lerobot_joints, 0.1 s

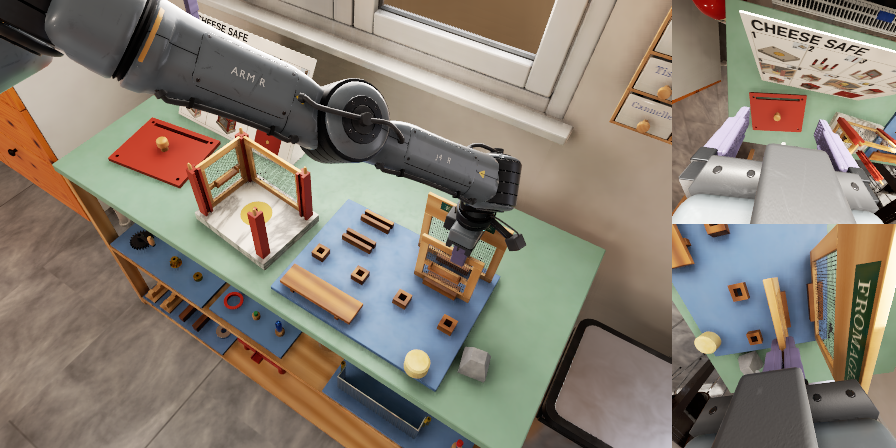R joints 37 39 -11 14 -52 -39 -66, 434 -610 151, 0 0 -100, 100 -2 0, 7. L joints 30 -2 11 74 -29 -106 19, 587 258 341, 0 0 -100, 0 -100 0, 94. Torso joints 786. Base. Camera -177 -714 978, 52 34 -79, 55 -84 0
{"right_j1.pos": 36.9, "right_j2.pos": 39.4, "right_j3.pos": -11.3, "right_j4.pos": 14.3, "right_j5.pos": -52.4, "right_j6.pos": -38.7, "right_j7.pos": -65.9, "right_grip.pos": 7, "left_j1.pos": 30.3, "left_j2.pos": -2.3, "left_j3.pos": 10.8, "left_j4.pos": 74.3, "left_j5.pos": -28.6, "left_j6.pos": -105.6, "left_j7.pos": 19.4, "left_grip.pos": 100, "t1.pos": 786.0, "forward.pos": 0.0, "left.pos": 0.0, "turn_left.pos": 0.0}

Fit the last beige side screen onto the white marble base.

{"right_j1.pos": 41.6, "right_j2.pos": 39.1, "right_j3.pos": -19.7, "right_j4.pos": 8.3, "right_j5.pos": -52.9, "right_j6.pos": -33.0, "right_j7.pos": -64.3, "right_grip.pos": 0, "left_j1.pos": 30.3, "left_j2.pos": -2.3, "left_j3.pos": 10.8, "left_j4.pos": 74.3, "left_j5.pos": -28.6, "left_j6.pos": -105.7, "left_j7.pos": 19.4, "left_grip.pos": 100, "t1.pos": 785.8, "forward.pos": 0.0, "left.pos": 0.1, "turn_left.pos": 0.0}
